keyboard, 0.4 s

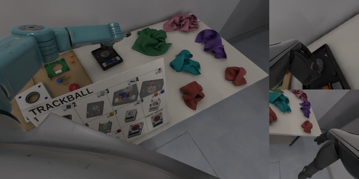R 499 380 105, 0 100 0, 34 0 94, 96, tips 15 -12 123, 21 106 124, 4 106 125. L -161 532 569, -5 100 5, 70 8 -71, 1, tips 17 -34 107, 19 -56 109, 7 -45 63. Base. Head 20 60. Camera 569, 0 87 50, 100 0 0

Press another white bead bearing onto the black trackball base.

L> f3 k1 x1 middle 0 0 1
